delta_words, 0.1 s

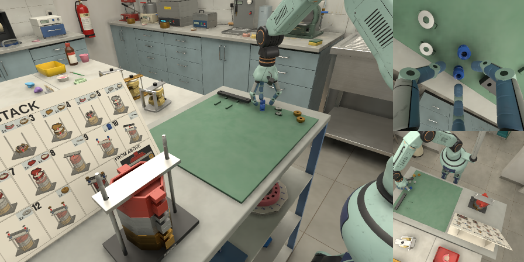R 250 443 915, 0 100 0, -85 0 53, 51, tips 0 -34 147, 29 17 147, -29 17 147. Base. Camera 476, -3 53 84, 100 5 0

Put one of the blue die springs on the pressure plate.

R down 2 close 7t500505499i495496498m506497498 B500500500
